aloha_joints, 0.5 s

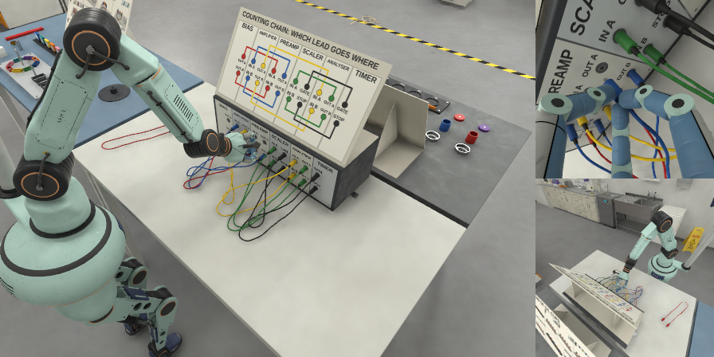R joints 36 23 126 120 38 32, 493 -221 130, 78 3 -63, -63 -1 -78, 7, tips 0 -20 147, 7 -2 140, -7 -1 141. Torso joints 280. Base. Camera -142 -852 925, 52 46 -72, 66 -75 0
[0.625, 0.398, 2.200, 2.101, 0.655, 0.557, 0.05, 0.000, -0.020, 0.147, 0.007, -0.002, 0.140, -0.007, -0.001, 0.141, 0.280, 0.000, 0.000, 0.000]

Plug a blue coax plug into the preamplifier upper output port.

[0.603, 0.409, 2.194, 2.167, 0.642, 0.518, 0.06, 0.000, -0.019, 0.147, -0.008, -0.003, 0.131, 0.008, -0.003, 0.132, 0.280, 0.000, 0.000, 0.000]
